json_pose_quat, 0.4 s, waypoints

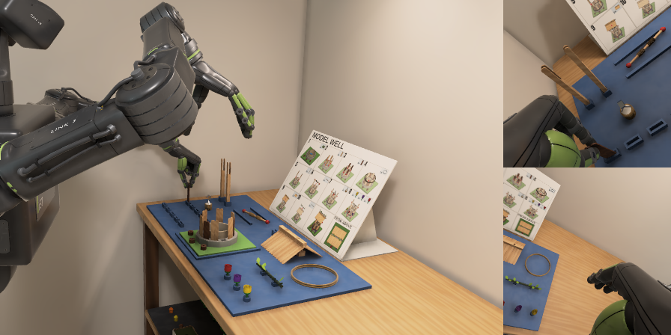R 427 9 392, 0 0 -100, 100 0 0, 96, tips 15 -12 123, 21 106 124, 4 106 125, -13 107 122, -28 104 102. L 402 661 81, 0 0 -100, -96 -28 0, 0, tips 15 -38 125, 17 -51 126, 6 -44 67, -10 -40 60, -21 -40 54. Base. Camera 330 -1023 601, 16 95 -26, 99 -15 4
{"right": {"position": [0.427, 0.009, 0.392], "rotation": [0.000, 0.707, 0.707, -0.001], "gripper": 0.096, "thumb": [0.015, -0.012, 0.123], "index": [0.021, 0.106, 0.124], "middle": [0.004, 0.106, 0.125], "ring": [-0.013, 0.107, 0.122], "little": [-0.028, 0.104, 0.102]}, "left": {"position": [0.402, 0.661, 0.081], "rotation": [0.001, 0.799, -0.601, 0.002], "gripper": 0.000, "thumb": [0.015, -0.038, 0.125], "index": [0.017, -0.051, 0.126], "middle": [0.006, -0.044, 0.067], "ring": [-0.010, -0.040, 0.060], "little": [-0.021, -0.040, 0.054]}, "base": [0.000, 0.000, 0.000]}

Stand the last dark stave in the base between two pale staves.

{"left": {"position": [0.403, 0.659, 0.137], "rotation": [0.001, 0.799, -0.602, 0.002], "thumb": [0.016, -0.044, 0.123], "index": [0.018, -0.045, 0.124], "ring": [-0.010, -0.041, 0.059], "little": [-0.021, -0.040, 0.053]}}
